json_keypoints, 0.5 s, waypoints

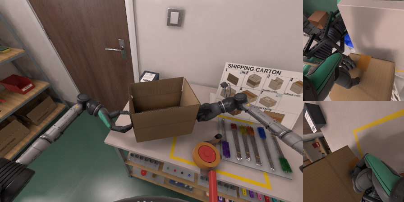R 482 -189 952, -19 98 8, 32 14 -94, 0, tips 22 44 80, 18 46 124, 6 44 74, -10 40 66, -22 38 60. L 435 100 950, 17 -99 0, 78 13 62, 35, tips 15 -22 125, 21 -72 125, 4 -72 126, -12 -73 122, -28 -74 109. Base. Head 0 45. Camera 91 0 1433, 69 0 -72, 0 -100 0
{"right": {"points": [505.3, -305.8, 942.6, 478.7, -190.0, 961.8, 485.1, -187.1, 943.1], "thumb": [21.5, 43.7, 80.4], "index": [17.5, 45.8, 123.8], "middle": [6.2, 43.7, 74.2], "ring": [-9.7, 39.8, 66.4], "little": [-22.3, 38.5, 59.9]}, "left": {"points": [415.1, 217.9, 950.1, 456.5, 103.2, 967.1, 413.9, 95.9, 933.3], "thumb": [14.9, -22.2, 124.8], "index": [21.1, -72.1, 125.5], "middle": [3.5, -72.1, 125.6], "ring": [-12.2, -73.2, 121.6], "little": [-28.0, -74.2, 109.3]}, "base": [0.0, 0.0, 0.000], "head": [0.000, 0.786]}

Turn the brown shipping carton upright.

{"right": {"points": [503.4, -302.7, 924.7, 477.9, -186.6, 943.9, 484.3, -183.9, 925.2], "thumb": [21.5, 43.9, 80.4], "index": [16.5, 49.9, 124.9], "middle": [6.0, 43.4, 74.0], "ring": [-9.5, 39.6, 66.9], "little": [-22.0, 38.6, 60.1]}, "left": {"points": [419.8, 216.6, 934.4, 455.4, 100.7, 957.7, 422.1, 95.5, 910.9], "thumb": [14.8, -20.2, 124.8], "index": [21.1, -72.4, 125.5], "middle": [4.3, -74.0, 125.2], "ring": [-12.2, -72.7, 121.6], "little": [-27.9, -74.4, 109.3]}}
